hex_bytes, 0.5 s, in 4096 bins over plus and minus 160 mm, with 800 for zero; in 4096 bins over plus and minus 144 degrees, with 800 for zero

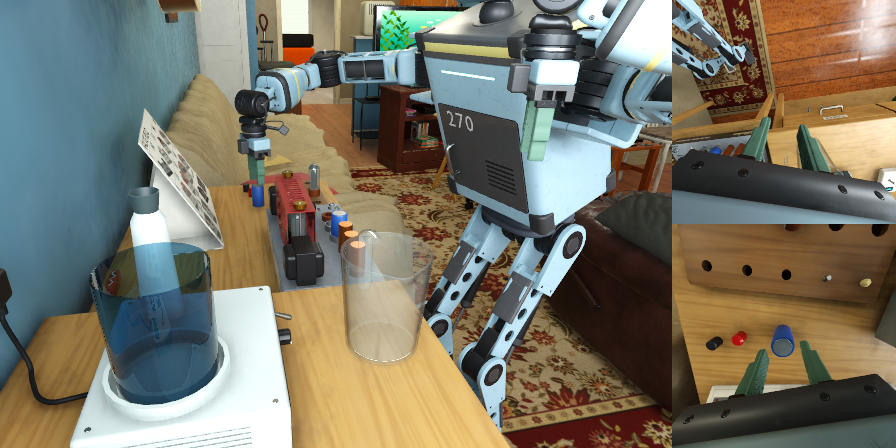R -222 411 1257, 0 100 0, 52 0 -86, 44. L 283 163 648, 0 100 0, -15 0 -99, 38. Base. Camera 496, 0 40 92, 100 -1 0

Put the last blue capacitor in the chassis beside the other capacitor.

8037E29928008008008BC800800800800800800A78800800800
